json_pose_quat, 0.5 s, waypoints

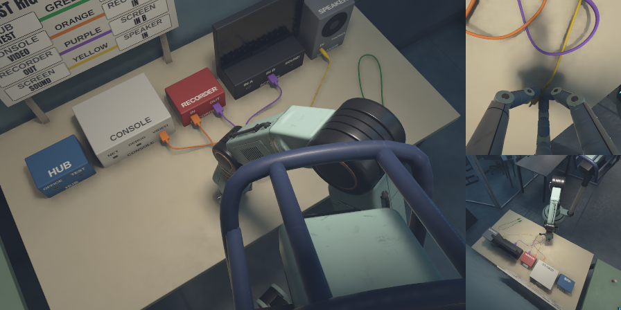R 333 64 42, 4 5 -100, -99 15 -3, 5, tips 0 -15 146, 5 4 145, -8 6 145. Base. Camera 11 304 1113, 34 -26 -90, -65 -76 -2
{"arm": {"position": [0.333, 0.064, 0.042], "rotation": [0.032, -0.653, 0.757, 0.005], "gripper": 0.005, "thumb": [0.000, -0.015, 0.146], "index": [0.005, 0.004, 0.145], "middle": [-0.008, 0.006, 0.145]}, "base": [0.000, 0.000, 0.000]}

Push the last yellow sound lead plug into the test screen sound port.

{"arm": {"position": [0.271, 0.027, 0.063], "rotation": [0.038, -0.569, 0.822, -0.011], "gripper": 0.000, "thumb": [0.000, -0.006, 0.142], "index": [0.004, -0.004, 0.141], "middle": [-0.007, 0.001, 0.143]}, "base": [-0.001, 0.000, 0.000]}
